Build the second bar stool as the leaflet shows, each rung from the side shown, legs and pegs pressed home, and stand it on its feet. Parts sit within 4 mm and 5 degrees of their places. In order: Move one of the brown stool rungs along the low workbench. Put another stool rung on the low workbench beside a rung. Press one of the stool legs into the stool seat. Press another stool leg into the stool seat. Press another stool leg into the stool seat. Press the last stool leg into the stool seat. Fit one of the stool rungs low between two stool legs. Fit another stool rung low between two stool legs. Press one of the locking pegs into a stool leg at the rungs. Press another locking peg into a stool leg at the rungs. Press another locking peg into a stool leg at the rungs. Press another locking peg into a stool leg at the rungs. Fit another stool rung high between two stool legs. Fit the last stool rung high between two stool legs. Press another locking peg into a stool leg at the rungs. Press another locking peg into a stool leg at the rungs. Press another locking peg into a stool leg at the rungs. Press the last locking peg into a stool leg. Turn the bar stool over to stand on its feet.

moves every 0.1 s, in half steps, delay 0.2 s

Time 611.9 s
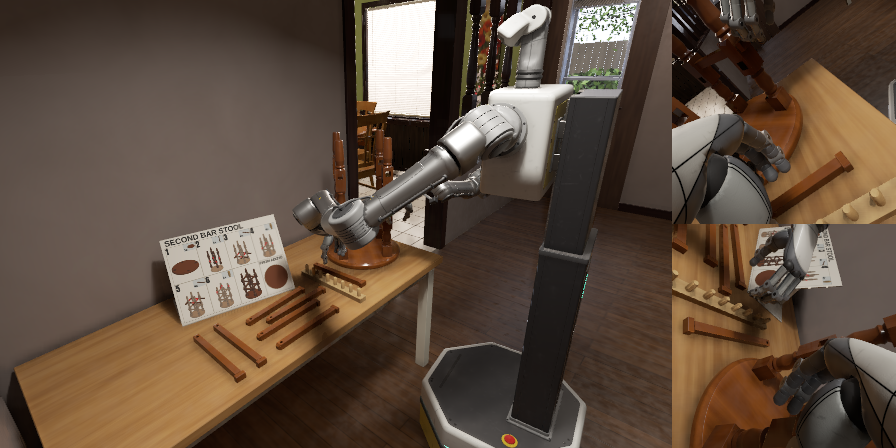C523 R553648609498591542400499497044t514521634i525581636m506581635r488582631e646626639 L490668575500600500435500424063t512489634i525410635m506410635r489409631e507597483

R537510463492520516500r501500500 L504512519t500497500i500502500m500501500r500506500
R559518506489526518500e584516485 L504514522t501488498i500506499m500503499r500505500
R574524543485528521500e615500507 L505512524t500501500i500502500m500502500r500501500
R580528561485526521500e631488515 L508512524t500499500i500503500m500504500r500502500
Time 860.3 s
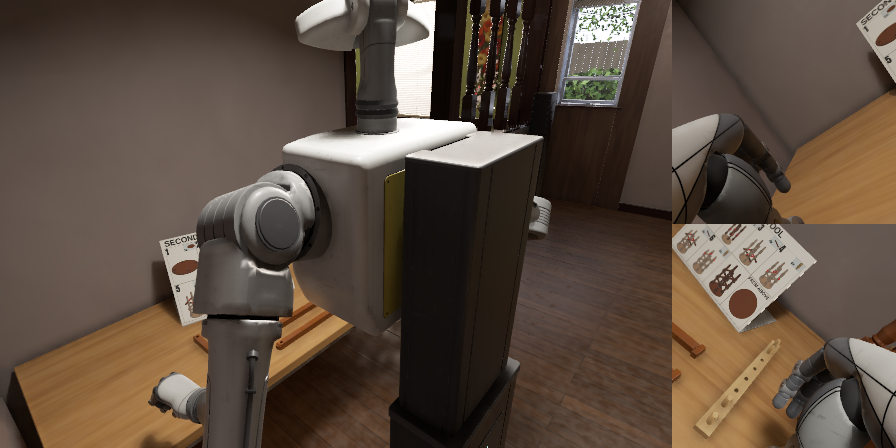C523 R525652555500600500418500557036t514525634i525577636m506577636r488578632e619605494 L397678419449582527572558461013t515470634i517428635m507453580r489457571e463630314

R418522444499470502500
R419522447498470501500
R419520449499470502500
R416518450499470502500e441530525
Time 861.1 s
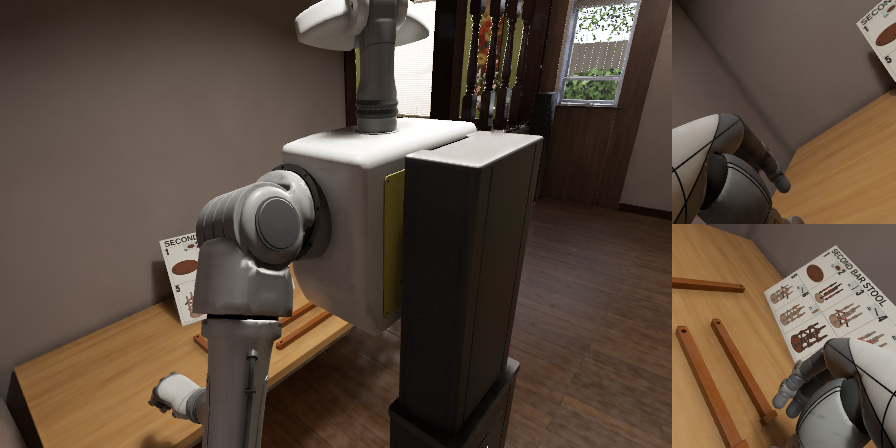C523 R490661533500600500401500517036t514525634i525577636m506577636r488578632e596617506 L397678420449582527572558461013t515470634i517428635m507453580r489457571e463630314

R414518450499470502500
R415514448499470502500
R413514445499470502500
R412514443498470501500
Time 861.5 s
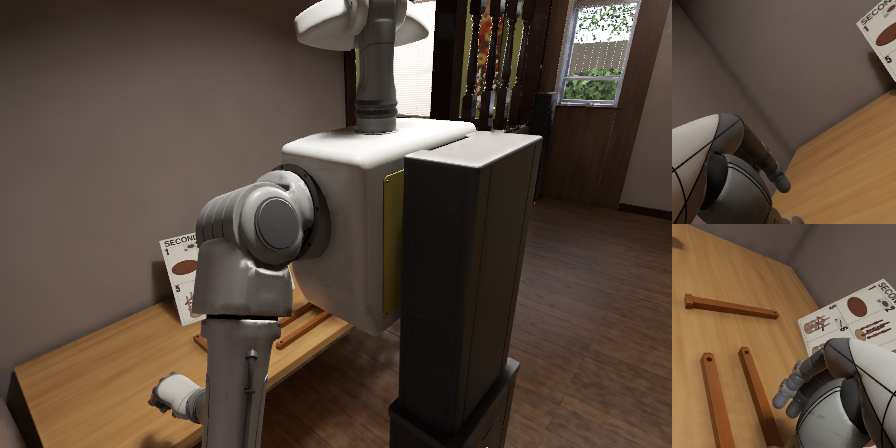C523 R469666521500600501400500492036t514525634i525577636m506577636r488578632e580621511 L397678419449582527572558461013t515470634i517428635m507453580r489457571e463630314

R414516443500470500500
R412516445500470500500
R410518448499472502500e401510504
R412516451499472502500e402506500
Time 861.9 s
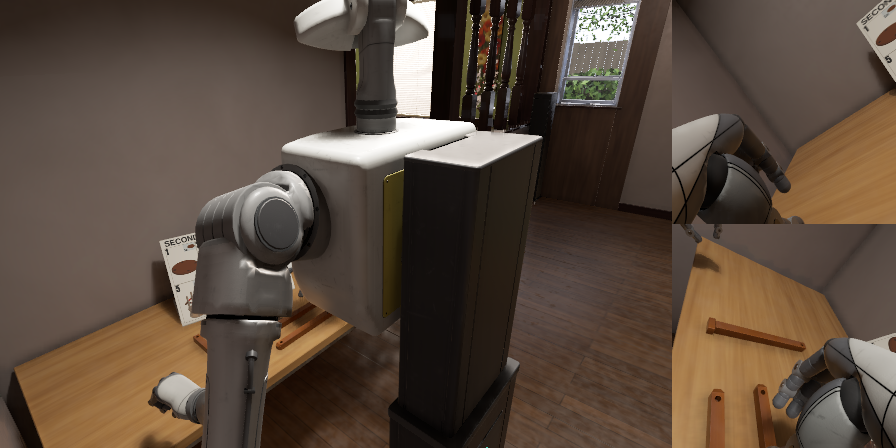C523 R451670510501600500405501470036t514525634i525577636m506577636r488578632e561624514 L397678419449582527572558461013t515470634i517428635m507453580r489457571e463630314

R416516452499472502500e403502498
R416518452499474502500
R416522452499474502500
R413522453499474502500
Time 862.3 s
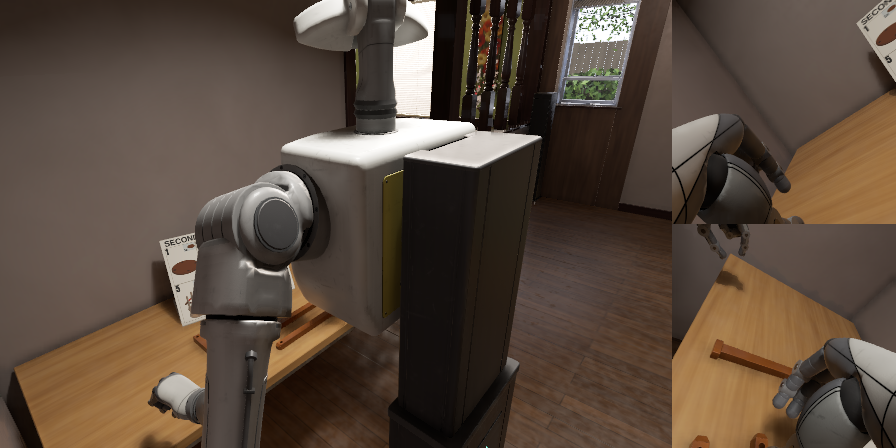C523 R435674501500600500411500453036t514525634i525577636m506577636r488578632e540624514 L397678419449582527572558461013t515470634i517428635m507453580r489457571e463630314

R411520455499476502500
R413520455502476501500
R415520454501476502500
R428520460499480502500
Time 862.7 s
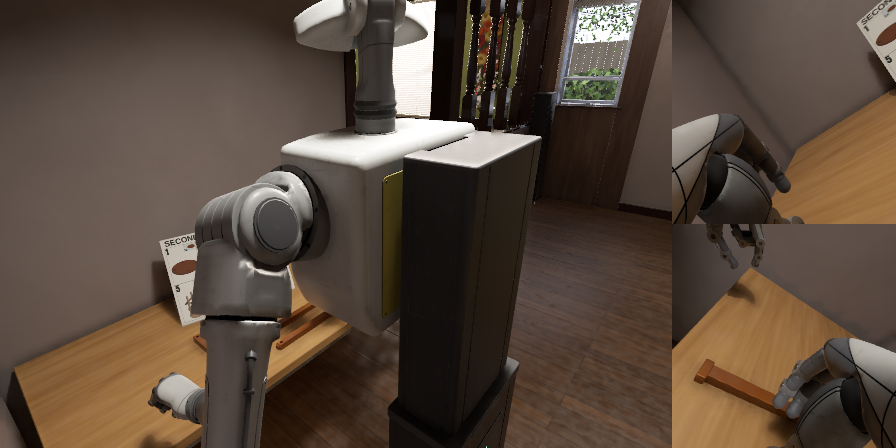C523 R414680490501600500423501436036t514525634i525577636m506577636r488578632e518621511 L397678419449582527572558461013t515470634i517428635m507453580r489457571e463630314

R446520471499484502500
R471524484
R489524495
R500516500
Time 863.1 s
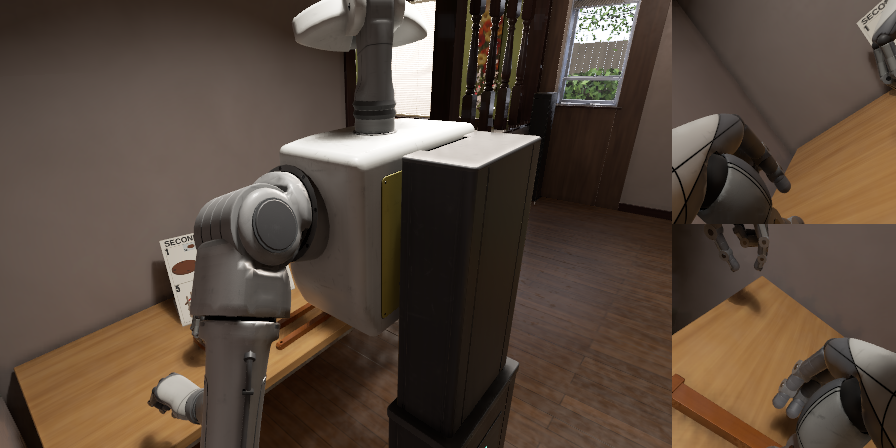C523 R402684484501600500431500428036t514525634i525577636m506577636r488578632e502617505 L397678419449582527572558461013t515470634i517428635m507453580r489457571e463630314

hold
hold
hold
hold
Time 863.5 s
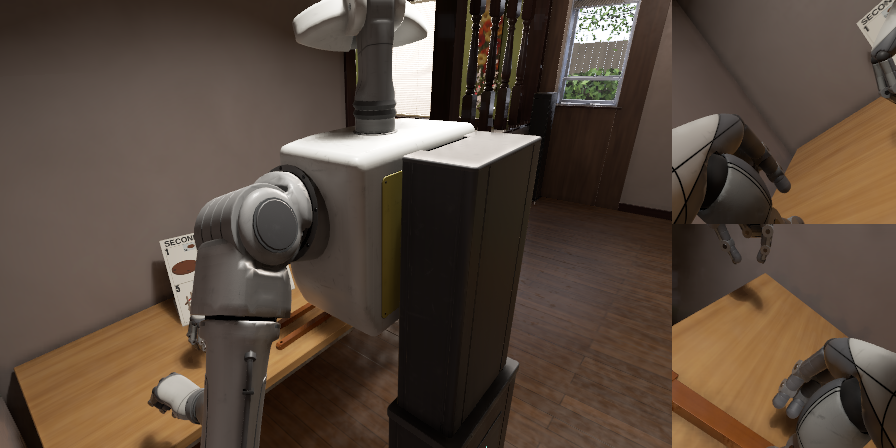C523 R401687483500600500431500428036t514525634i525577636m506577636r488578632e501617503 L397678419449582527572558461013t515470634i517428635m507453580r489457571e463630314

R504498501
R505498505
hold
hold
hold
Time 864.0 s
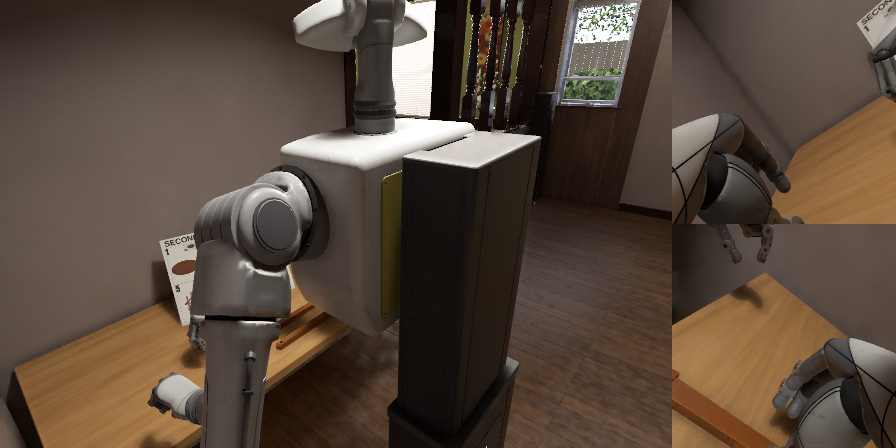C523 R402687484500600500431500428036t514525634i525577636m506577636r488578632e502617504 L397678419449582527572558461013t515470634i517428635m507453580r489457571e463630314

R502516501
R501530502
hold
R500506500
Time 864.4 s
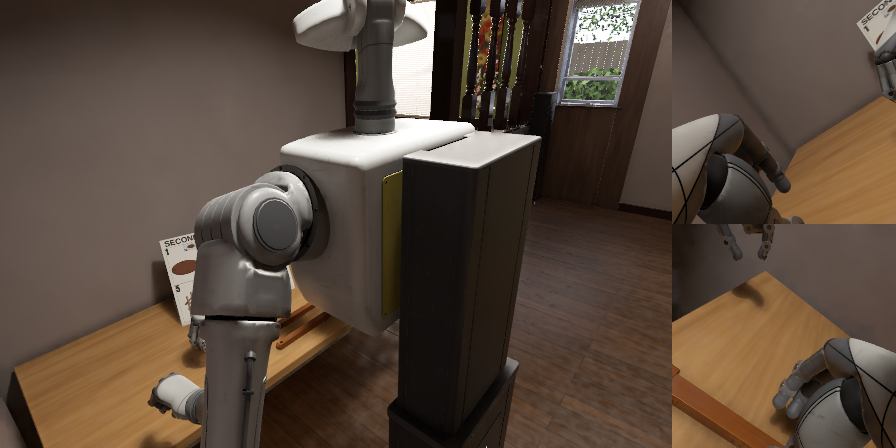C523 R402691485500600500431500428036t514525634i525577636m506577636r488578632e501617502 L397678419449582527572558461013t515470634i517428635m507453580r489457571e463630314

R500512500
R500528500
R502532501
R504528501
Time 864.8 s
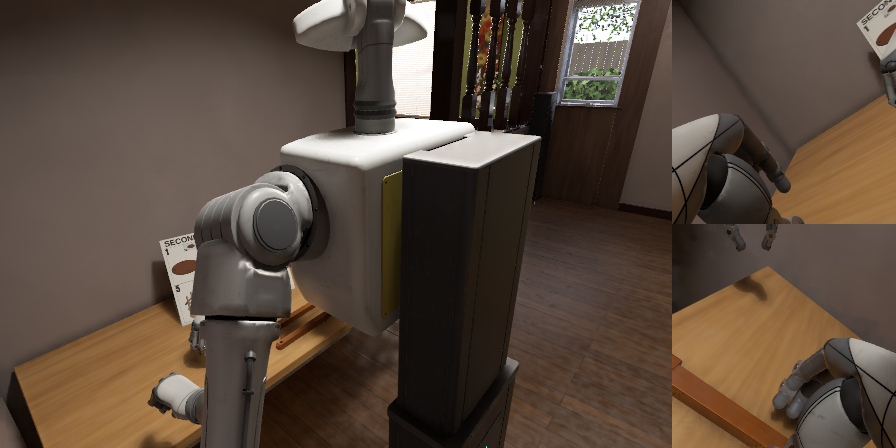C523 R401695485500600500431500428036t514525634i525577636m506577636r488578632e499618500 L397678419449582527572558461013t515470634i517428635m507453580r489457571e463630314

R504520499
R504514499
R504506501
hold
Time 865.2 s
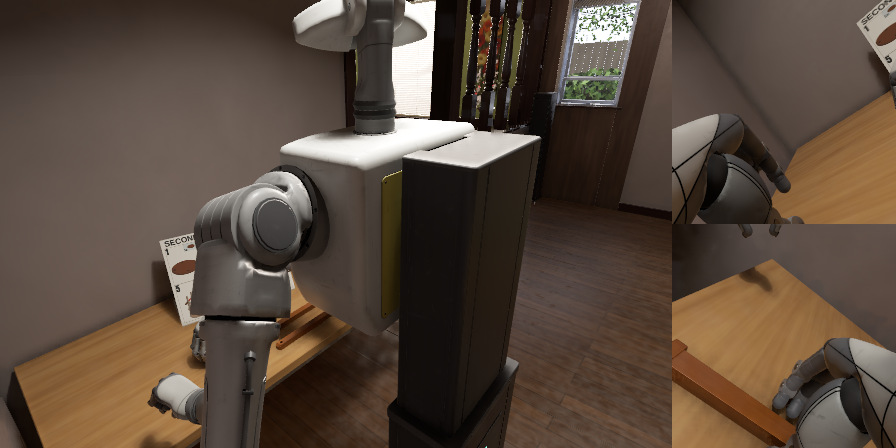C523 R401699485500600500431500428036t514525634i525577636m506577636r488578632e498618498 L397678419449582527572558461013t515470634i517428635m507453580r489457571e463630314

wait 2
Rt501504500i500496500m500496500r500496500
Rt501506500i500494500m500494500r500494500
hold
Rt501505500i500494500m500494500r500494500
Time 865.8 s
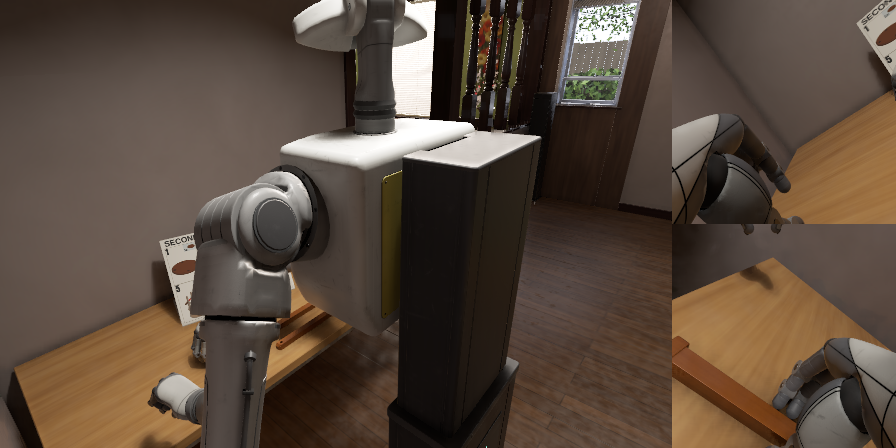C523 R401700485500600500431500428028t515529634i525573636m506573636r488573632e498618498 L397678419449582527572558461013t515470634i517428635m507453580r489457571e463630314

Rt501504500i500494500m500494500r500494500
Rt501504500i500494500m500494500r500494500
Rt501504500i500494500m500494500r500494500
Rt500504499i500497499m500498499r500494500
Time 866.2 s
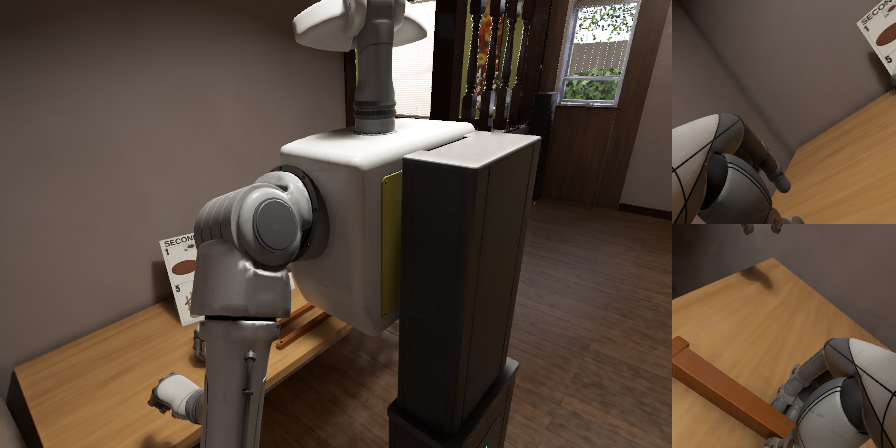C523 R401700485500600500431500428018t516533635i525567636m506567636r488567632e498618498 L397678419449582527572558461013t515470634i517428635m507453580r489457571e463630314

Rt501516495i499492497m500496498r500497499
Rt503527489i498487494m500494496r500495498
Rt503531487i498485494m500493496r500494498
Rt503530488i498484494m500491496r500495498
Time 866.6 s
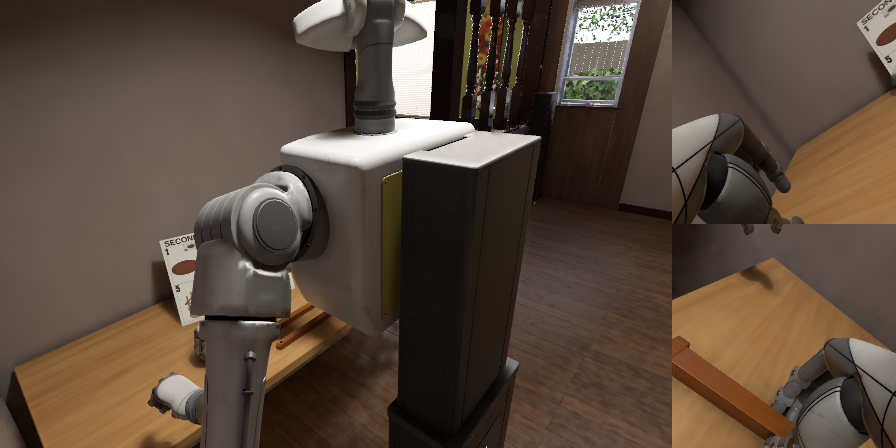C523 R402700485500600500431500428015t516535634i525565635m506565635r488565632e498618498 L397678419449582527572558461013t515470634i517428635m507453580r489457571e463630314

Rt503528489i498483494
Rt503528489r501494498
Rt503529489r501495498
Rt503529489
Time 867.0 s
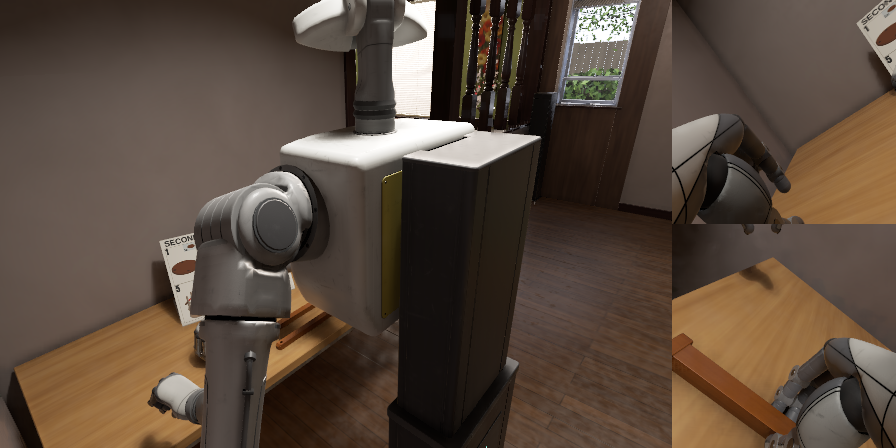C523 R402700485500600500431500428014t516535634i526565635m507565635r488564632e498618498 L397678419449582527572558461013t515470634i517428635m507453580r489457571e463630314

Rt503529489r500495498
Rt503529489m499492497
Rt503529488
Rt503529488
Rt503529489m500492497
Rt503529489
Rt503529489
R502494501t503529489
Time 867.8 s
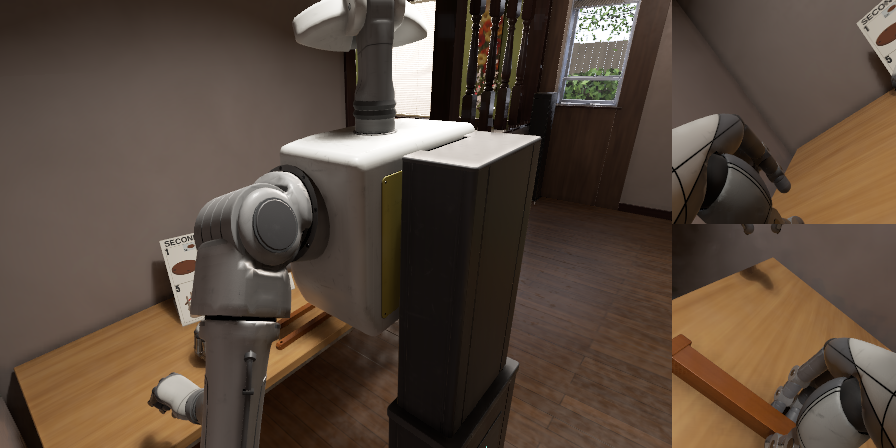C523 R402700485500600500431500428014t516534634i526565635m506565635r489565632e498618498 L397678419449582527572558461013t515470634i517428635m507453580r489457571e463630314

R502488499t503529489
R502478499t503529489
R502466499t503529489
R502458501t503529489
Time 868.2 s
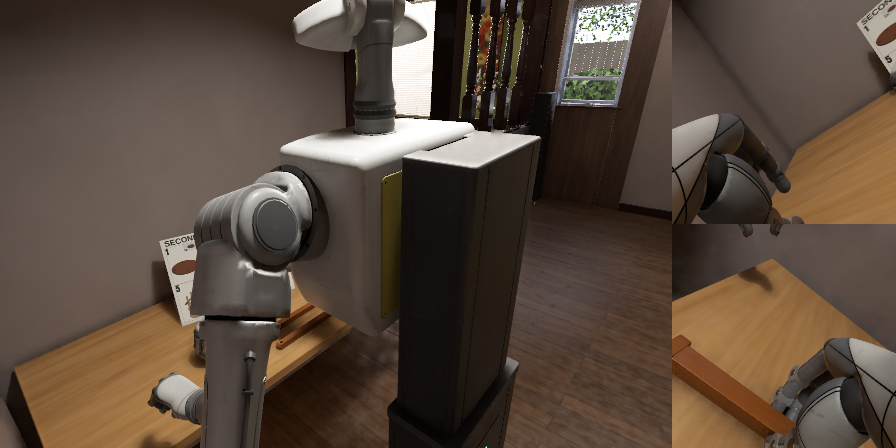C523 R402698485500600500431500428014t516534634i526565635m506565635r489565632e499618499 L397678419449582527572558461013t515470634i517428635m507453580r489457571e463630314

R502454499t503529489
R511452505t503529489
R526448511500502500500t503529489
R549450526500508500500t503529489
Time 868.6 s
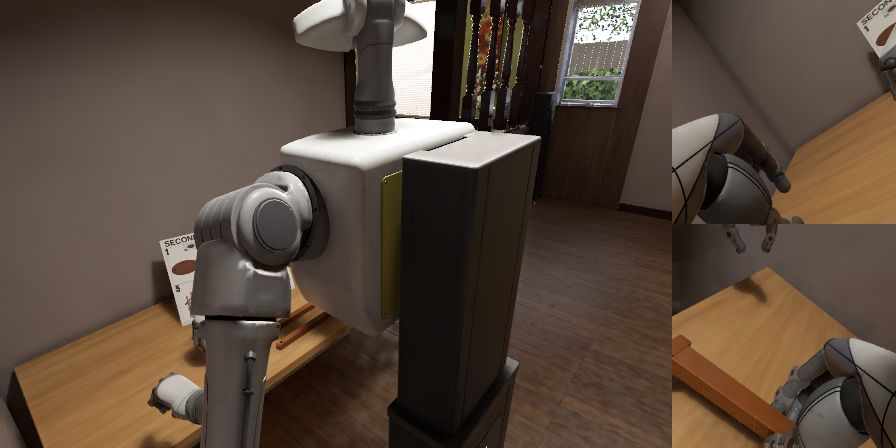C523 R402689485500600500431500428014t516534634i526565635m506565635r489565632e502618503 L397678419449582527572558461013t515470634i517428635m507453580r489457571e463630314

R572456539498512499500t503529489
R584460548498512499500t503529488
R589460547501512498500t503529488
R587462547501514498500t503529489
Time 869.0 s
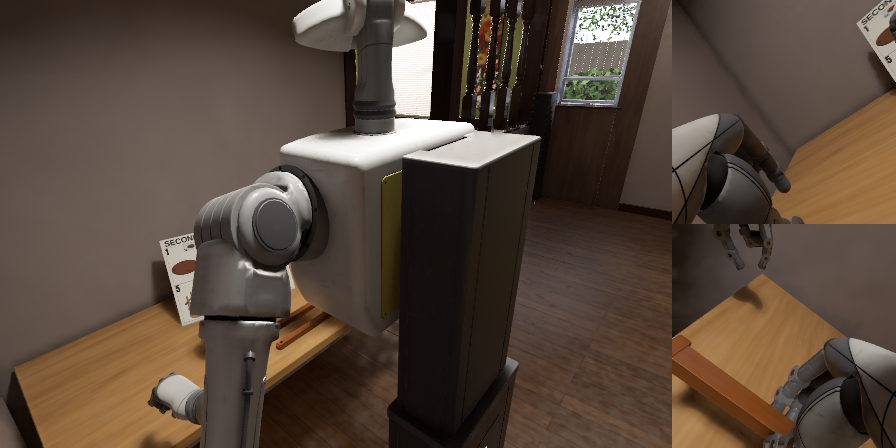C523 R417678493499600500425500434014t516535634i526565635m506565635r489565632e518620512 L397678419449582528572558461013t515470634i517428635m507453580r489457571e463630314

R589466547499514498500t503529489
R590466550498514499500t503529489
R591462548498514499500t503529488
R589460545499512498500t503529488
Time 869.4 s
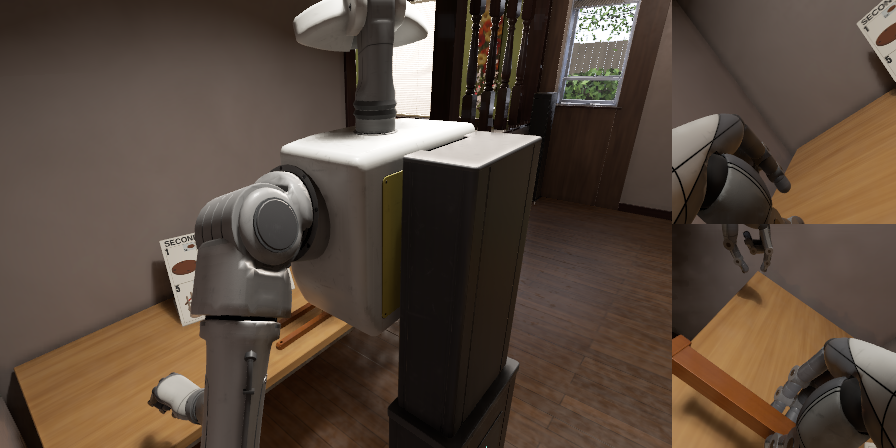C523 R433672502499600501420500441014t516535634i526565635m506565635r489565632e539620519 L397678419449582528572558461013t515470634i517428635m507453580r489457571e463630314

R587458545499512498500t503529489
R585458546501512498500t503529489
R585456546501514498500t503529489
R583454546498514499500t503529488
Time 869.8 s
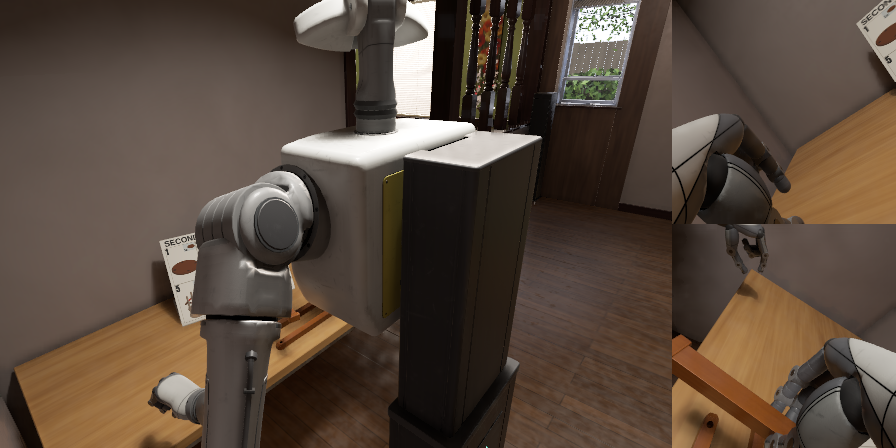C523 R453662512500600501414500449014t516535634i526565635m506565635r489565632e558615524 L397678419449582527572558461013t515470634i517428635m507453580r489457571e463630314

R581456543498512499500t503529488
R581456545501512498500t503529489e581460508
R579456545501512498500t503529489
R581454545498512499500t503529489
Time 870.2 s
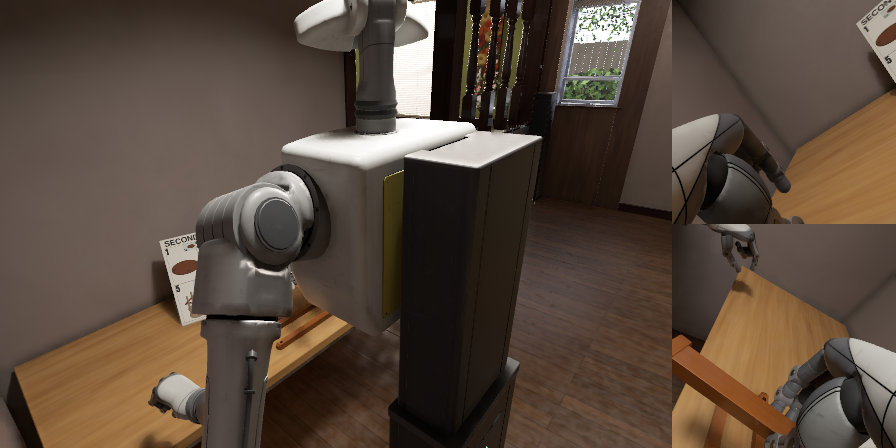C523 R470653522500600501409500458014t516535634i526565635m506565635r489565632e576607527 L397678419449582527572558461013t515470634i517428635m507453580r489457571e463630314

R588452543498512499500t503529488
R592450542501514498500t503529488
R590450541501514498500t504529489
R587450538501512498500t504529489
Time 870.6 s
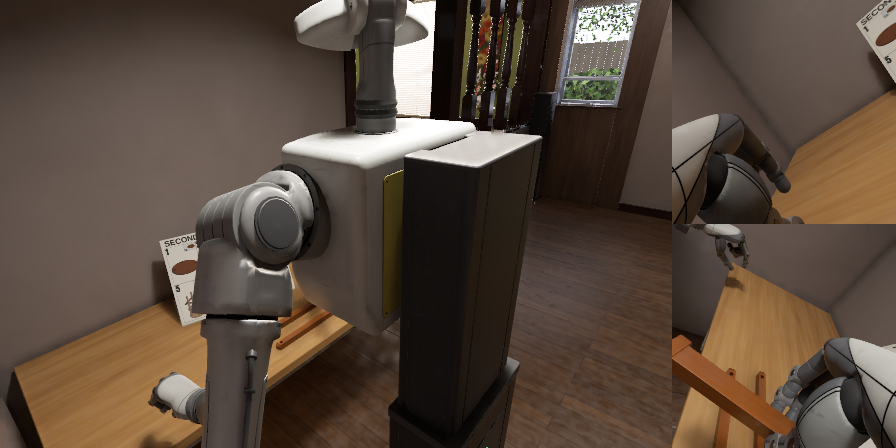C523 R488643531500600501406500466014t516535634i526565635m506565635r489565632e594595527 L397678420449582527572558461013t515470634i517428635m507453580r489457571e463629314

R582450533500512500500t504529489e575424485
R580450532498512499500t504529488e570422480
R582450533499512498500t504529488e565416476
R581448537501512498500t504529488e559412475
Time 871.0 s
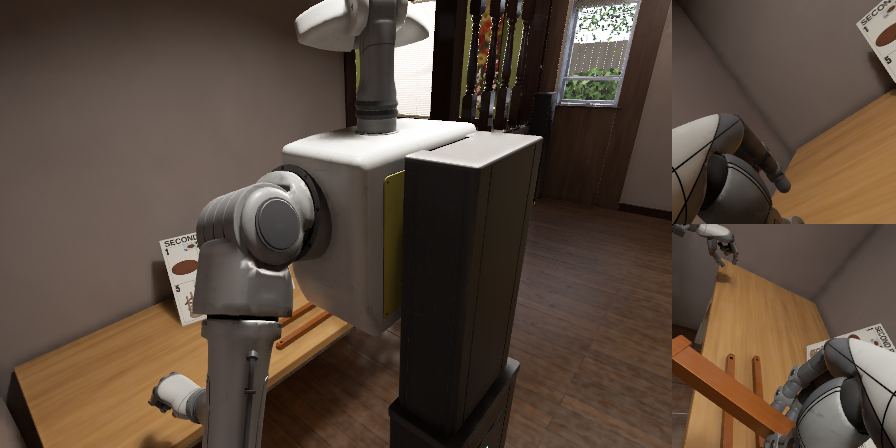C523 R503634537499600500404499474014t516535634i526565635m506565635r489565632e611578524 L397678420449582527572558461013t515470634i517428635m507453580r489457571e462630314

R580450543501510498500t504529489e551424473
R575452552501510498500t504529489
R570450561501510498500t504529489
R567452566501508498500t504529488i497483493
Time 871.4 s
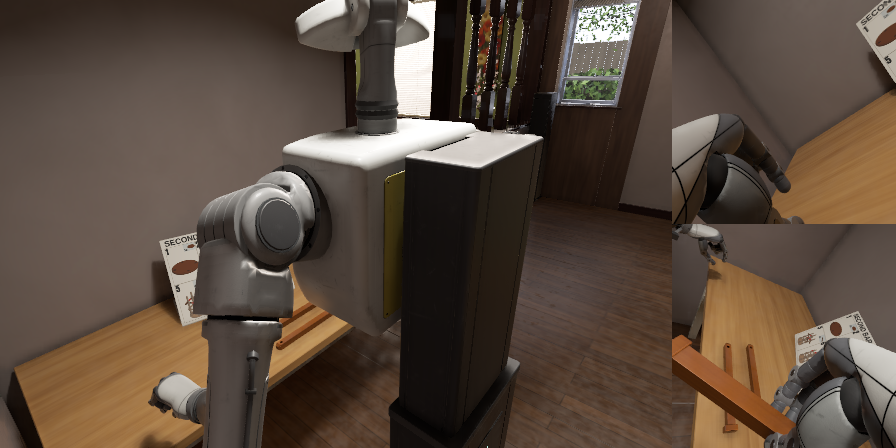C523 R519624547500600501402500481014t516535634i526565635m506565635r489564632e622563518 L397678419449582527572558461013t515470634i517428635m507453580r489457571e463630314

R564450569499506498500t504529488
R560450568499506498500t504529488
R560450568501506498500t504529488
R562450569501508498500t504529488m500493497
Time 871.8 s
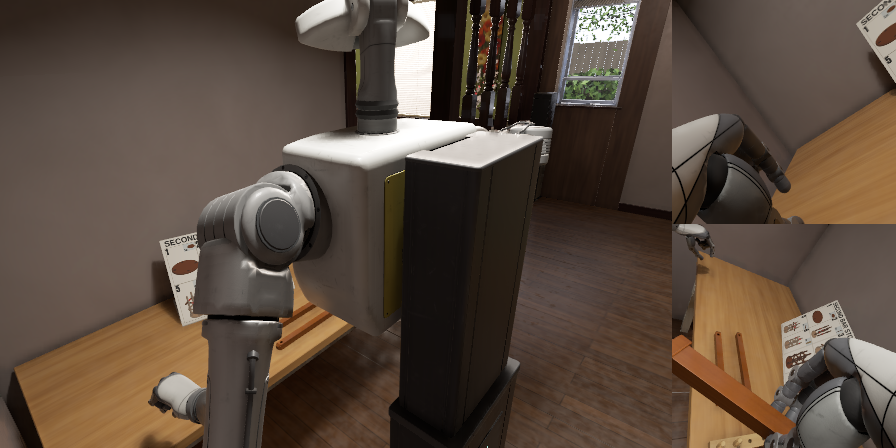C523 R534612562500600500401500487014t516535634i526565635m506565635r489564632e626559514 L397678420449582527572558461013t515470634i517428635m507453580r489457571e463630314

R564448569501508498500t504529488
R554456569t504529489e490480514
R533472567501504498500t504529489e481476524
R515488560t504529488e475478530
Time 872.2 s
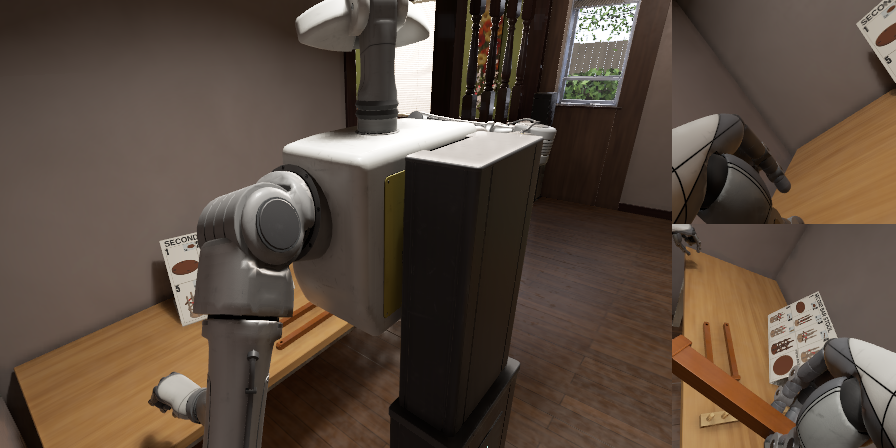C523 R546603577500600500400500491014t516535634i526565635m507565635r489564632e626557515 L398678419449582527572558461013t515470634i517428635m507453580r489457571e462630314

R504498547t504529488
R500500529t504529488
Rt504529488
Rt504529488r500494498
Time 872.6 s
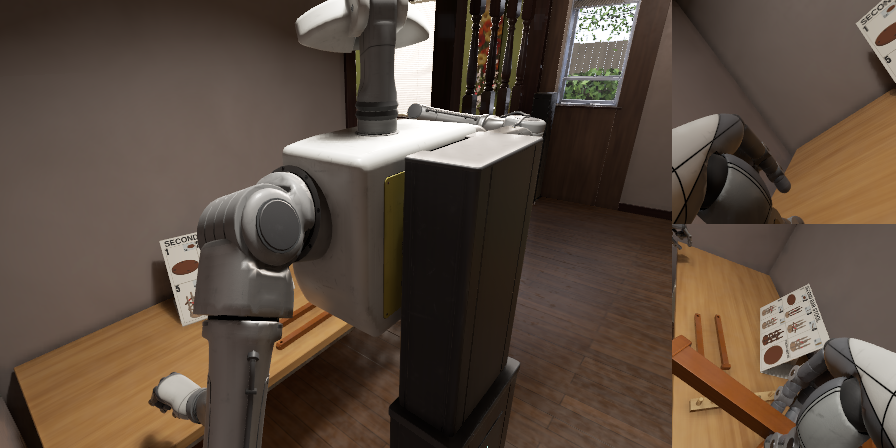C523 R546603586501600500400501492014t516535634i526565635m507565635r489564632e621553520 L397678420449582527572558461013t515470634i517428635m507453580r489457571e463630314

Rt504529488
Rt504529488
Rt504529488
Rt504529488
R497498495t504529488
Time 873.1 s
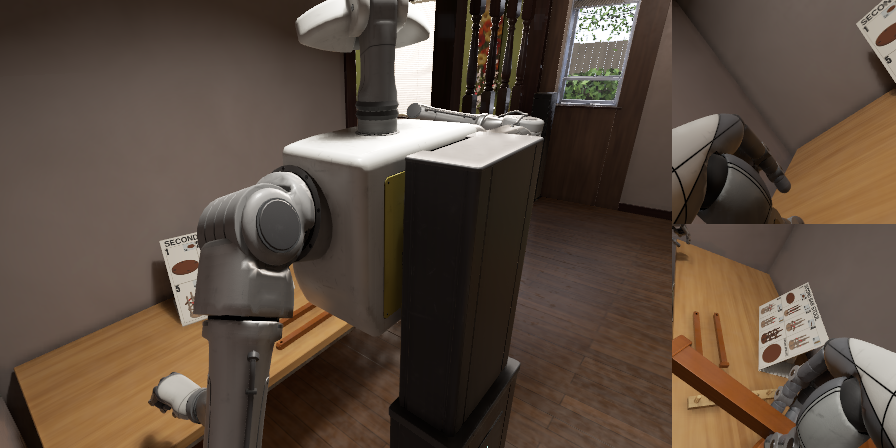C523 R547603586501600500400501492014t516535634i526565635m507565635r489564632e621553520 L397678420449582527572558461013t515470634i517428635m507453580r489457571e463630314

Rt504529488
R497496495t504529488
R499496496t504529488
Rt504529488
Rt504529488
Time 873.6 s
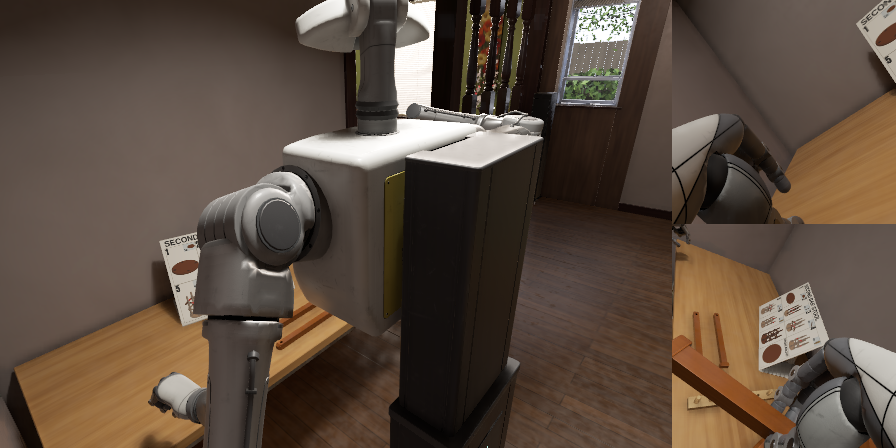C523 R546603585501600500400501492014t516535634i526565635m507565635r489564632e621553520 L397678420449582527572558461013t515470634i517428635m507453580r489457571e463630314

R504498501t504529488
R507498504498498499500t504529488
R509498507t504529488
R504496507t504529488
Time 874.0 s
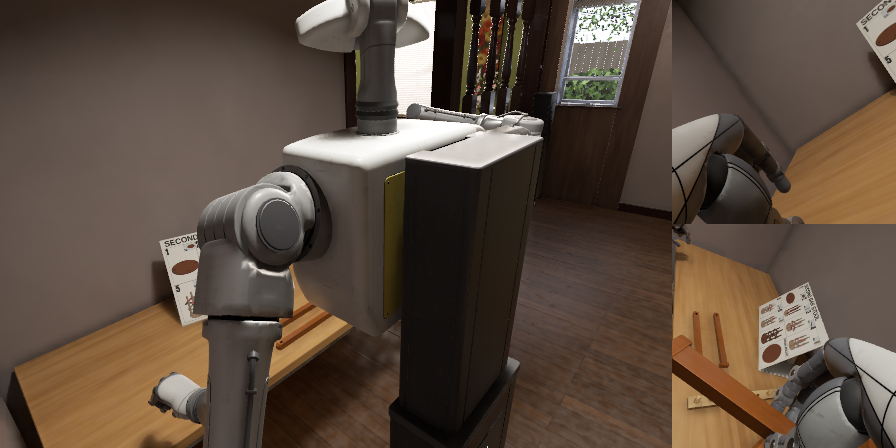C523 R547603586501600500400501491014t516535634i526565635m507565635r489564632e621553520 L397678420449582527572558461013t515470634i517428635m507453580r489457571e463630314

R502498507t504529488
R498496506t504529488
R498498506t504529488
R500498508t504529488
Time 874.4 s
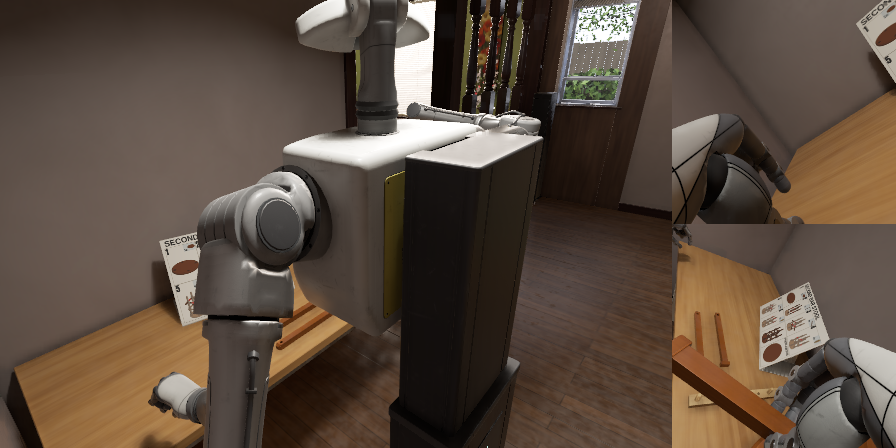C523 R547603588501600499400501491014t516535634i526565635m507565635r489564632e619553522 L397678420449582527572558461013t515470634i517428635m507453580r489457571e463630314

R499498510t504529488
R499496510t504529488
R500496508t504529488
R500496508t504529488
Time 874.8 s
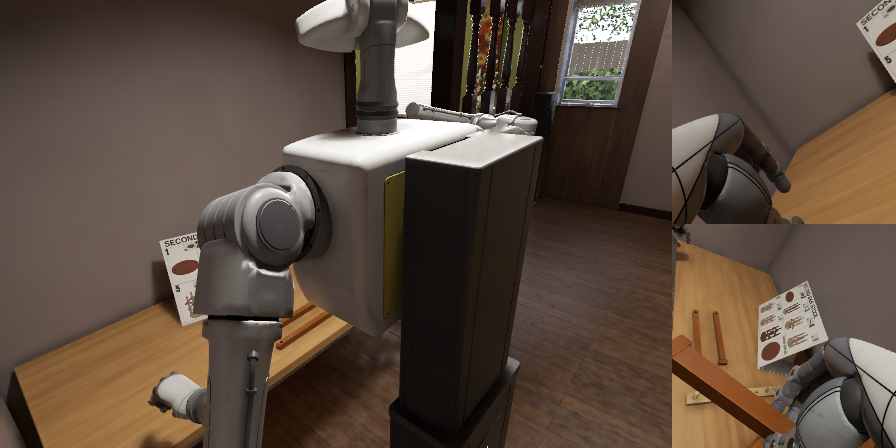C523 R547603591501600499400501491014t516535634i526565635m507565635r489564632e618554523 L397678420449582527572558461013t515470634i517428635m507453580r489457571e463630314

R500496508t504529488
R499496510t504529488
R497496510t504529488
R498496508t504529488
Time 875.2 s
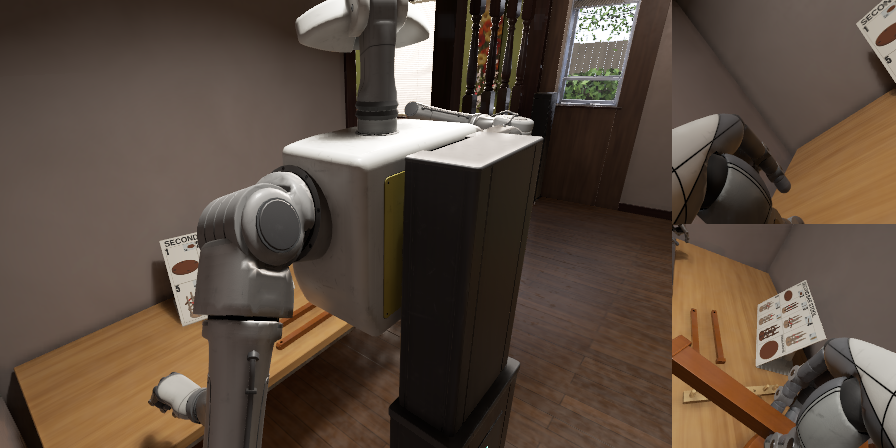C523 R547603593501600499400501491014t516535634i526565635m507565635r489564632e616554525 L397678420449582527572558461013t515470634i517428635m507453580r489457571e463630314

R498496508t504529488
R500498508t504529488
R500496508t504529488
R500496508t504529488
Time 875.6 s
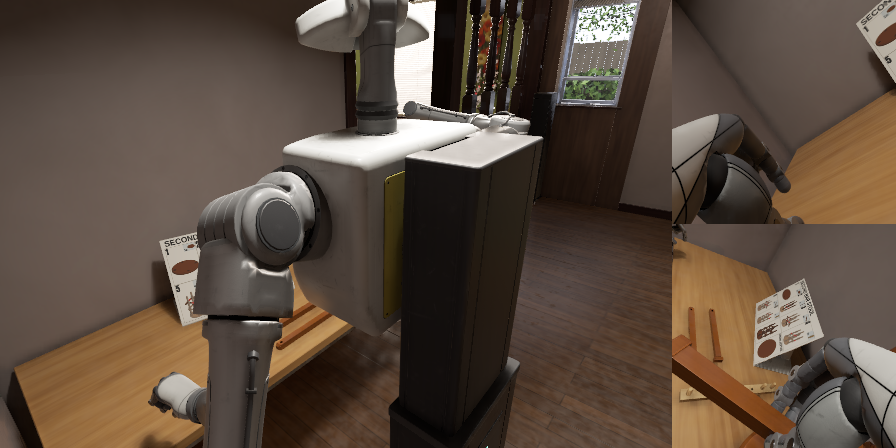C523 R547603595501600499400501491014t516535634i526565635m507565635r489564632e614554526 L397678420449582527572558461013t515470634i517428635m507453580r489457571e463630314

R498496508t504529488
R498498508t504529488
R500498508t504529488
R502498509t504529488
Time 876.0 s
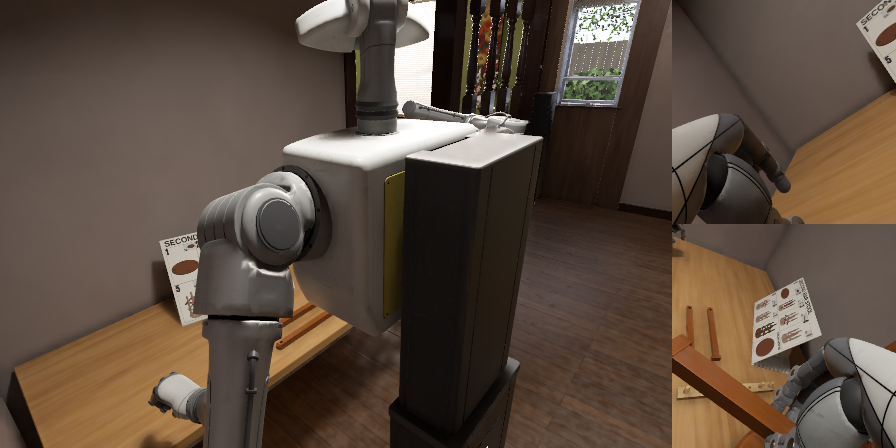C523 R546603598501600499400501491014t516535634i526565635m507565635r489564632e612555528 L397678420449582527572558461013t515470634i517428635m507453580r489457571e463630314

R499496510t504529488
R499496510t504529488
R500496508t504529488r500494497
R500496508t504529488
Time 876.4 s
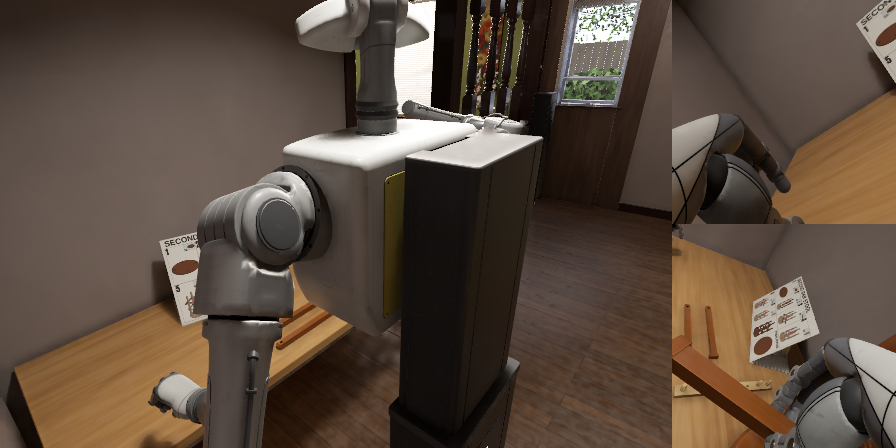C523 R546603601501600499400501491014t516535634i526565635m507565635r489564632e610556530 L397678420449582527572558461013t515470634i517428635m507453580r489457571e463630314

R500496508t504529488
R499498510t504529488r500495498
R499498510t504529488e490498508
R499498510t504529488
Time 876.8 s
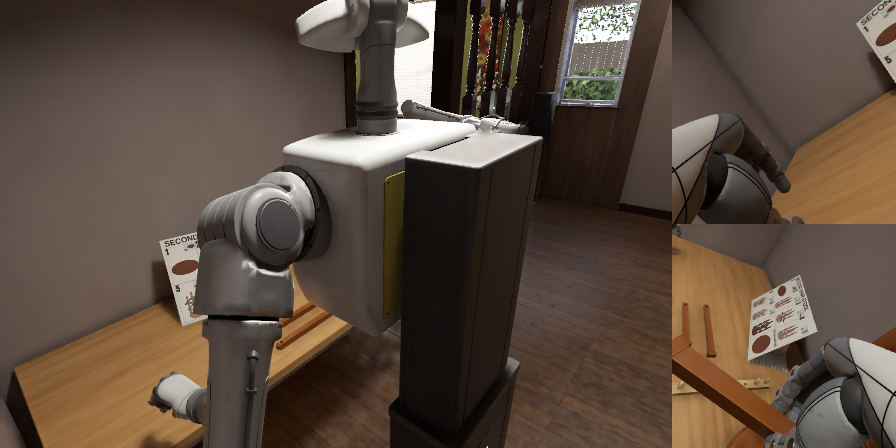C523 R546603603501600499400501491014t516535634i526565635m507565635r489564631e608557531 L397678420449582527572558461013t515470634i517428635m507453580r489457571e463630314

R500496508t504529488
R500496508t504529488
R500496508t504529488
R500498508t504529488
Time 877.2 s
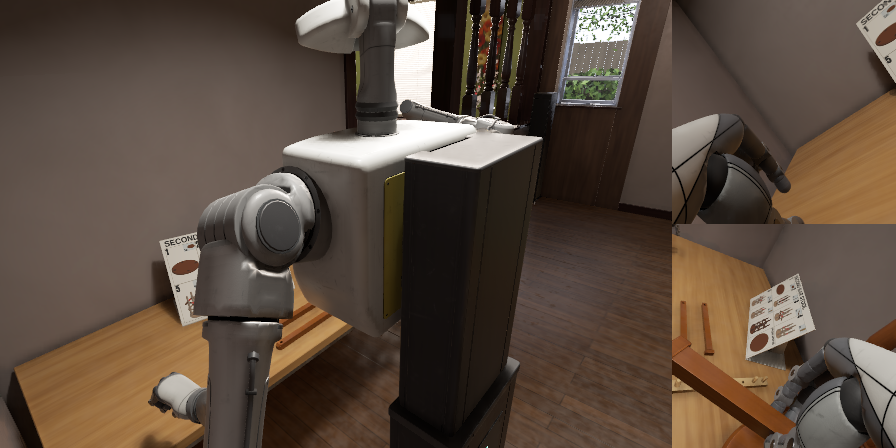C523 R546603605501600499400501491014t516535634i526565635m507565635r489564631e606557533 L397678420449582527572558461013t515470634i517428635m507453580r489457571e463630314

Rt504529488
Rt504529488
R501496498t504529488
Rt504529488
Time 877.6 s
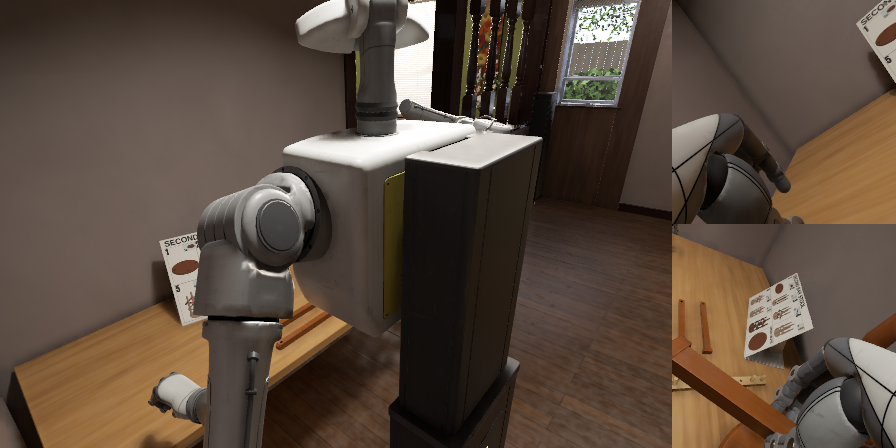C523 R546604607501600499400501491014t516535634i526565635m507565635r489564631e605558534 L397678420449582527572558461013t515470634i517428635m507453580r489457571e463630314

Rt505529488
Rt503521493i497488496m500495498r500496499
Rt501506498i499496499m500499499r500499500
Rt500499500i501500500m500501500r500501500
Ri501500500
Ri500501500m500501500r500501500
Rt500500499i500501500m500501500r500501500
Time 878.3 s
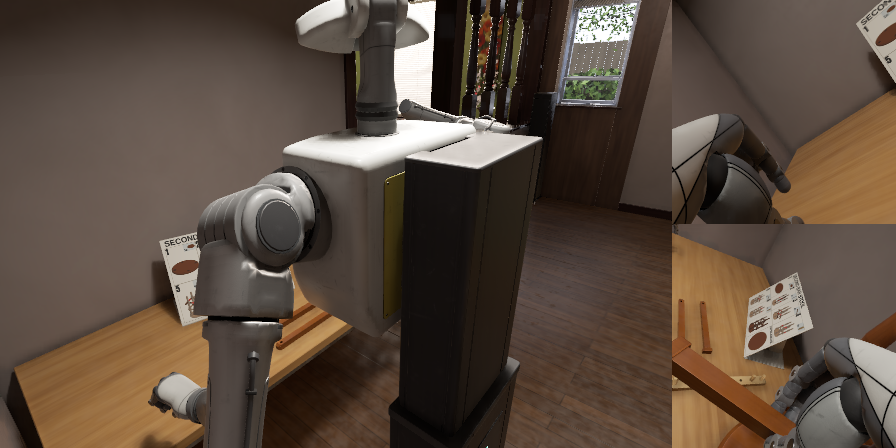C523 R546604607501600500400501491017t516532634i526566636m507566635r489565631e605558534 L397678420449582527572558461013t515470634i517428635m507453580r489457571e463630314

Rt500498500i500504500m500503500r500503500
Rt499494500i500508500m500507500r500508500
Rt499491500i499510500m500510500r500510500
Rt498490500i499510500m500511500r500510500
